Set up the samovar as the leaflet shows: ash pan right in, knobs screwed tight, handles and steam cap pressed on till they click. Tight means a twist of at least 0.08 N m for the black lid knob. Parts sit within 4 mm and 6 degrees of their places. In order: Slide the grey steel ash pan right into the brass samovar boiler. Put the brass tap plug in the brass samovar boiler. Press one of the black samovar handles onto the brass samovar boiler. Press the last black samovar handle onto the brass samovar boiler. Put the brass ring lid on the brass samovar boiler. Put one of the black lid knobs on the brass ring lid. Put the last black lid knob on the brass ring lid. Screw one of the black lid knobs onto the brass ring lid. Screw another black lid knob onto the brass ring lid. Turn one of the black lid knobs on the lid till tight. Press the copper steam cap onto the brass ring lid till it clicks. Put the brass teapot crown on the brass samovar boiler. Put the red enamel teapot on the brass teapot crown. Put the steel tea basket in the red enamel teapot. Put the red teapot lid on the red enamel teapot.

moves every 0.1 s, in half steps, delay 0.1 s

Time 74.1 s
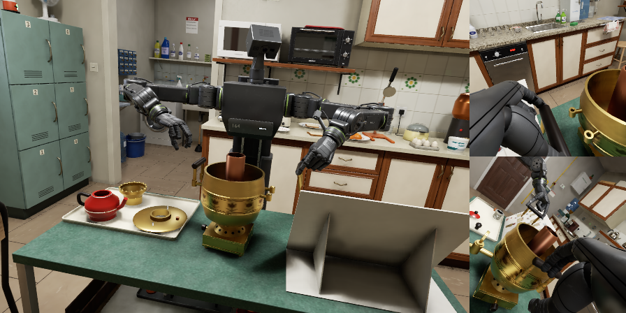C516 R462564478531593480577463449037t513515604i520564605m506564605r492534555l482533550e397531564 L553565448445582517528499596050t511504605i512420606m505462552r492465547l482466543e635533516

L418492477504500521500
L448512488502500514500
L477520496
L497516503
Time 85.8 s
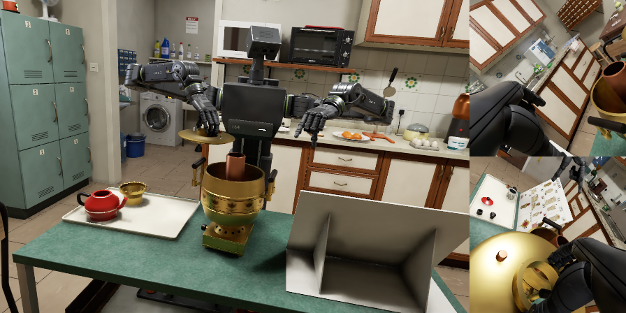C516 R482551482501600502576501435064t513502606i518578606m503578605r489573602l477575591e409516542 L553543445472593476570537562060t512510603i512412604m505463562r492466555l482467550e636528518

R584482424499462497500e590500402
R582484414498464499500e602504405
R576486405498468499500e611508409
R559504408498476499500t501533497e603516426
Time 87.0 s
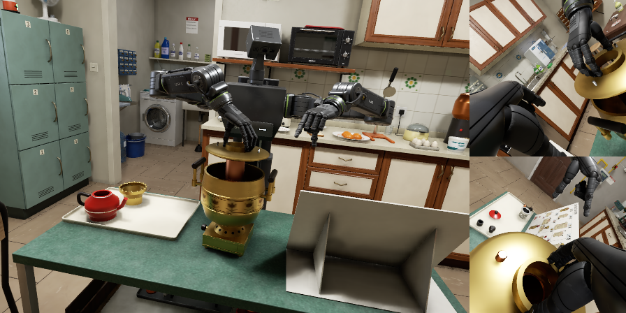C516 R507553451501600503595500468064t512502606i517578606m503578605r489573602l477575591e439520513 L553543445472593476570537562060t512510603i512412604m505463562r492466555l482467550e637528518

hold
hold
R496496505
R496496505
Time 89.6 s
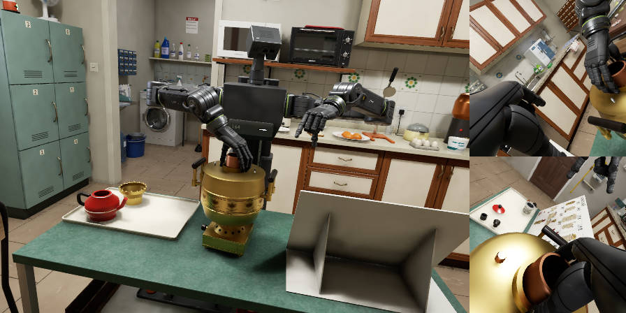C516 R506568452504600505594498467064t512502606i517578606m503578606r489573602l477575591e436528514 L554543445472593476570537562060t512510603i512412604m505463562r492466555l482467550e637528518

Rt499500500i500500501m500499500 L516498503501496498500
Rt500499500i500501500m500501500r500501500l500501500 L542512504502492496500
R498498504t500499500i500501500m500502500r500502500l500502500 L567532506502488496500
R498496504t500499500i500501500m500502500r500503500l500503499 L591550508504484495500
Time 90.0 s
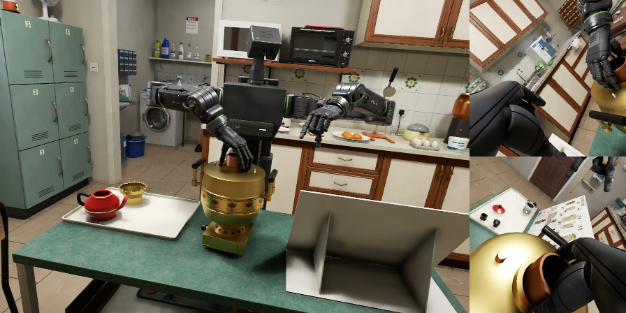C516 R506568452504600505594498467068t511500606i518580606m503580606r489574602l477576591e436528514 L558544445474593475568536564060t512510603i512412604m505463562r492466555l482467550e638528520

R498488504t500498500i500502500m500502500r500504500l500503499 L602558508507482494500
R499476502t500497499i500503500m501503500r500504500l500503499 L609560505508478493500
R497460501i500503500m500503500r500503500l500503499 L611562502510476492500
R496436498t501497499i500503499m500505500r500508500l500506497 L612562500510474492500
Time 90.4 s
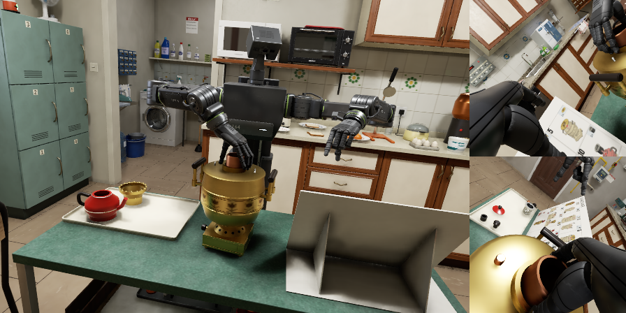C516 R506566452504600505594498467073t511497605i518584606m503583606r489578603l477579590e436527514 L577555446479595476561532572060t512510603i512412604m505463562r492466555l482467550e644532529

R492418499t501496499i500502499r500508500l500507497 L607562500510472492500
R466418502496504494500t501496499i500502499r500507500e483468514 L607562502510472492500
R434436510492510488500m500501499l499504498e448482534 L606562504513470490500
R400460519488514482500e411504557 L604562503513470490500
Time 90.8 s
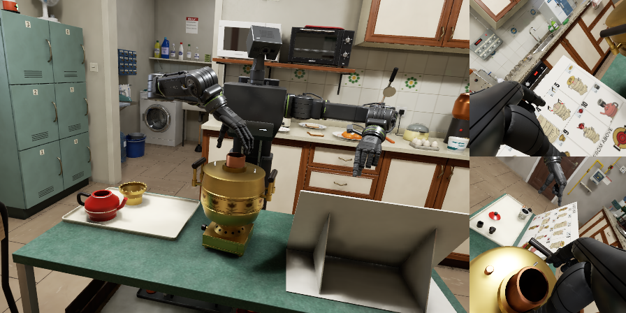C516 R504555452504600505594498467079t512494604i518583606m503587606r489586603l477585587e436522514 L594565445486597479551525582060t512510603i512412604m505463562r492466555l482467550e648534538

R379484525487518479500t500499500e401522570 L602564502512470492500
R370500525488518477500e400534580 L605566501511470494500
R370510525486518476500e410540584 L613570502513470495500
R374516522486518478500e420542587 L616568500513472495500
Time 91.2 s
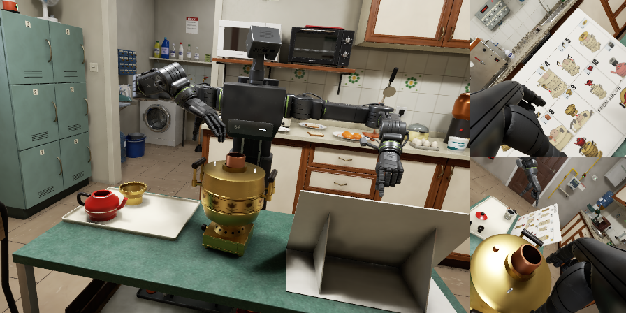C516 R486550455516599496589484458081t512492604i518583606m503587605r489587603l476587586e419524526 L613577445493599485536516592060t512510603i512412604m505463562r492466555l482467550e650535543

R376526521485518480500e430544587 L617568498513472495500
R396544517487516481500 L615564497511474494500
R421562515489514484500 L612564495511474496500
R454560510493510490500 L609570496511476496500
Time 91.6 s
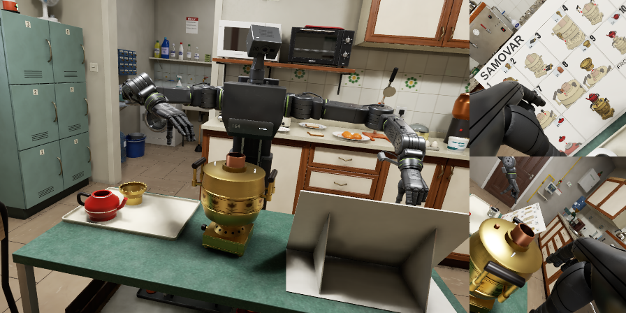C516 R463556458529594483580467451081t512492604i518583606m503587605r489587603l476587586e406532542 L636590445498600493519507598060t512510603i512412604m505463562r492466555l482467550e650535543

R478546505495506496500 L604580498510478498500
R494524504 L587584502508482497500
R498510504498502499500 L562582504505486498500
L531564503
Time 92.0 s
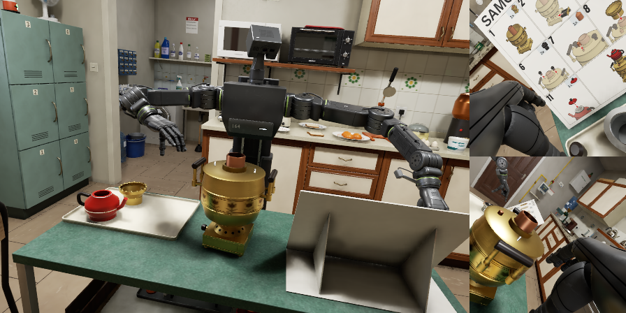C516 R459563459531593480578463449081t512492604i518583606m503587605r489587603l476587586e403537548 L652603444499600499507501600060t512510603i512412604m505463562r492466555l482467550e649538539

L513546501501496498500
L500524500
hold
hold
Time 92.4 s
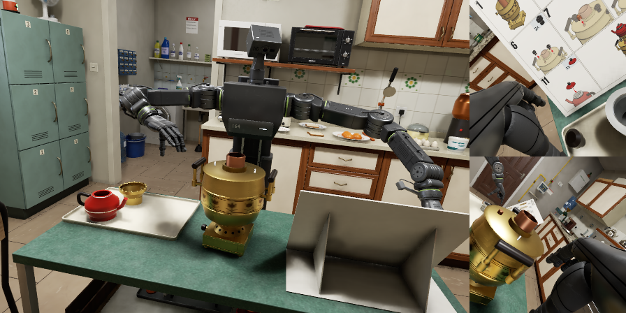C516 R459563459531593479577462449081t512492604i518583606m503587605r489587603l476587586e403537548 L657613444500600500504500600060t512510603i512412604m505463562r492466555l482467550e647541536

hold
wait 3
R502500501 L497498501
hold
L497496501
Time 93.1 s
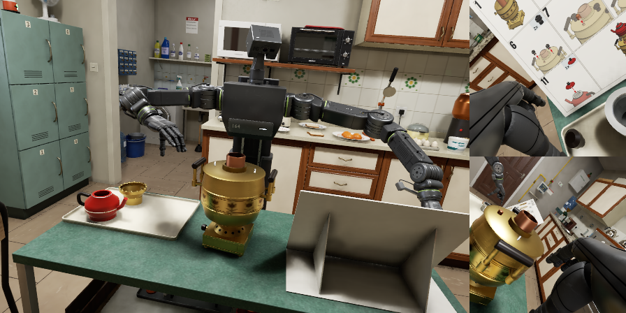C516 R459563459531593479577462449081t512492604i518583606m503587605r489587603l476587586e403537548 L656613444500600500504500600060t512510603i512412604m505463562r492466555l482467550e647541535

hold
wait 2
Lt501500500
Li501499500m500500504
Li504499500m499496519
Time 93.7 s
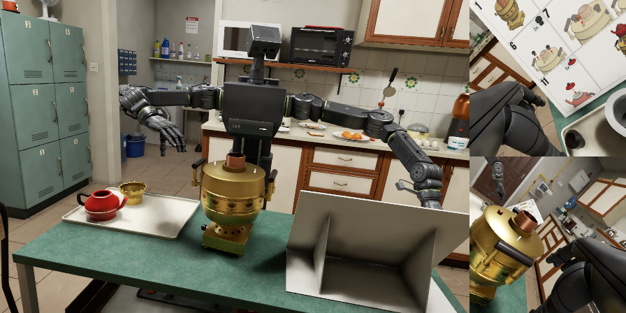C516 R459563459531593479577463449081t512492604i518583606m503587605r489587603l476587586e403537548 L656612444500600500504500600060t512510603i512412604m505463562r492466555l482467550e647541535

Li506499500m499476537
Li506499500m500456536
Lm501456522
Lm501468506
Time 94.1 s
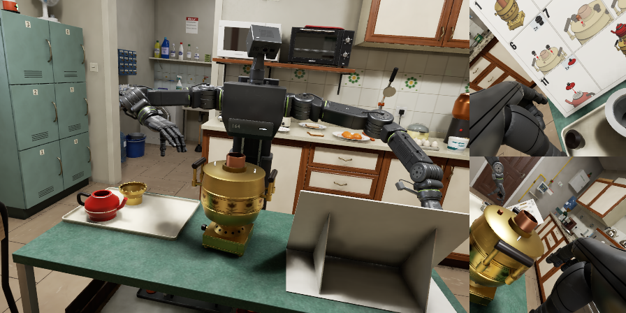C516 R459563459531593479577463449081t512492604i518583606m503587605r489587603l476587586e403537548 L656612444500600500504500600071t513510603i518411604m504443599r492466555l482467550e647541535

Lm501484500
Lm500493500
Lt499499500i500502501m500501500
L498502504t499490501i500509501m500508500
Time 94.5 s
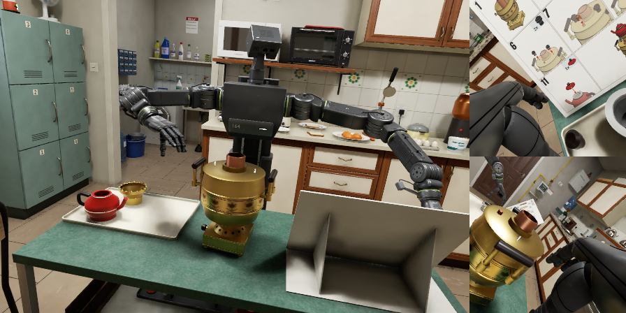C516 R459563459531593479577463449081t512492604i518583606m503587605r489587603l476587586e403537548 L656612444500600500504500600081t513510603i520411604m505411605r492466555l482467550e647541535

L498508504t500484501i500514501m500512500
L498514504t500485501i500512500m500512500
L498518504t500487500i500511500m500512500
L498520505t500493500i500511500m500512500
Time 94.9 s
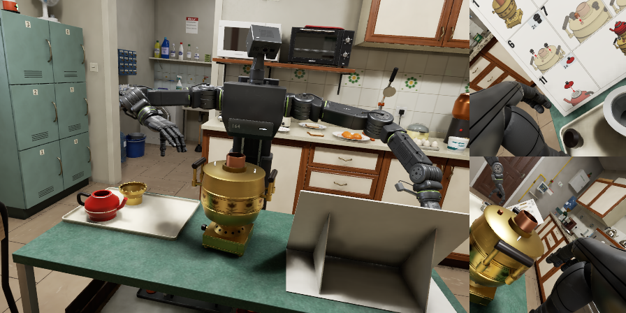C516 R459563459531593479577463449081t512492604i518583606m503587605r489587603l476587586e403537548 L656614445500600500504500600060t513496604i520424605m505422605r492466555l482467550e647541535

L499524506t500494500i500505500m500505500
L500530504498498499500t500496500i500504500m500505500e495506487
Re502498496 L499536502i500501500m500501500
L499538502t500492499i500504499m500504499r500500499l500500499
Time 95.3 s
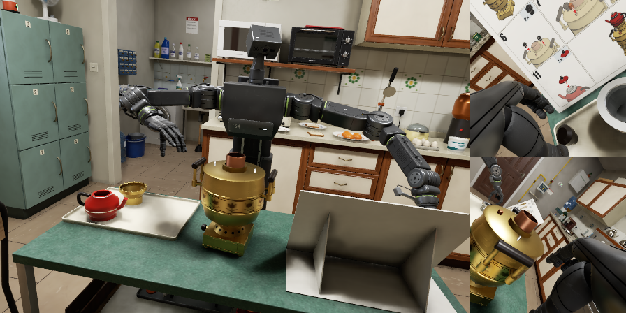C516 R459563459531593479577463449081t512492604i518583606m503587605r489587603l476587586e403538548 L656618445500600500504500600044t513488604i520433605m505432605r492466555l482467550e646543534

L499536502t500499500i500501500m500501500r500501500l500501500
L501530503t500495500i500504500m500504500r500500499
L501518503t500500501i500502500m500502500r500500501l500500501
Lt500494500i500507500m500507500
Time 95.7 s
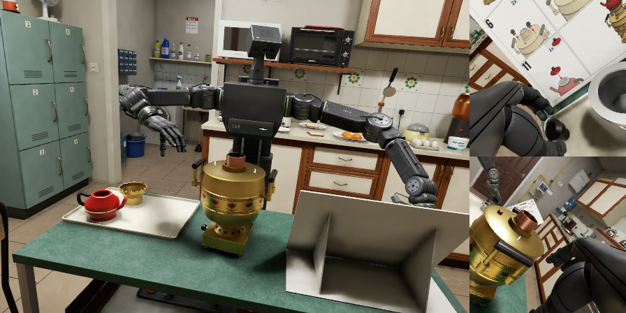C516 R459563459531593479577463449081t512492604i518583606m503587605r489587603l476587586e403537548 L656625445500600500503500600036t513484604i520435605m505435605r492466555l482467550e644545531

L499500502t500491500i500511500m500511500
Lt500494499i500502500m500502500r500500499
Lt501487497i500505499m500505499r500500497l500500498
L500486500t502482494i499507497m500506497
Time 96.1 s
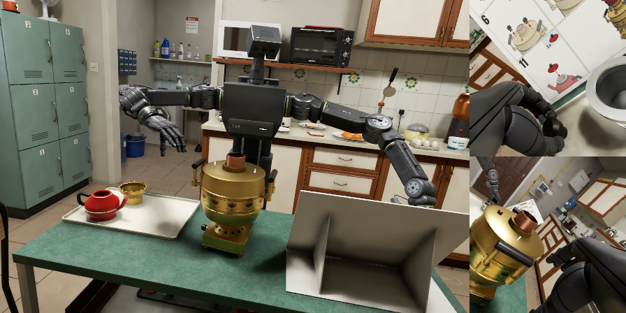C516 R459563459531593479577463449081t512492604i518583606m503587605r489587603l476587586e403537548 L656626445500600500503500600022t513478605i520443606m505443605r492466556l482467550e644545531

L502470501t501485495i499509497m500508497l501500498
L501454503t501486496i499510498m500509497r500500498l501500498
L498450504r500500498
L498458504r500500498l500500498
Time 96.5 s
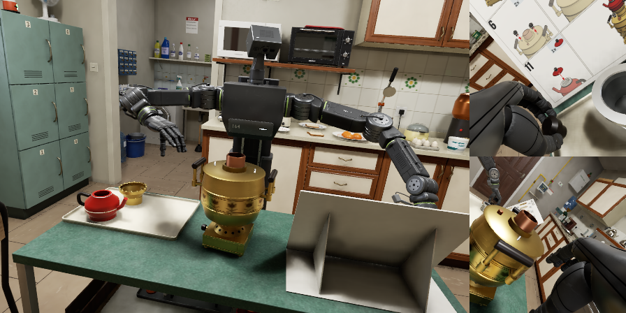C516 R459563458531593479577463449081t512492604i518583606m503587605r489587603l476587586e403537548 L657624445500600500503500600020t513475604i520443605m505442605r492466553l483467548e645544532

L499476502t502485495r500500498l500500498
hold
Lt502484495r500500498l500500498
hold
